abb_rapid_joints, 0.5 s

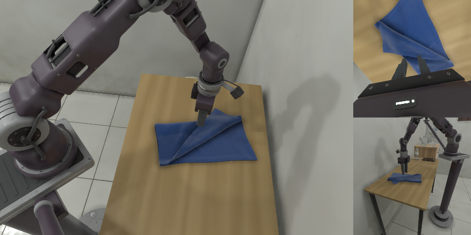R joints 5 54 0 96 -1 31 51, 537 -82 844, -1 0 -100, -82 -58 1, 34. Camera 171 -367 1502, 38 42 -83, 78 -63 3
MoveAbsJ [4.7,54.2,0.4,95.6,-1.2,31.0,51.3], vmax, fine, tool0;
g_MoveTo 33.8;

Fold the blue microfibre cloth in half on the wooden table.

MoveAbsJ [6.7,69.8,9.6,60.8,-11.9,50.1,38.4], vmax, fine, tool0;
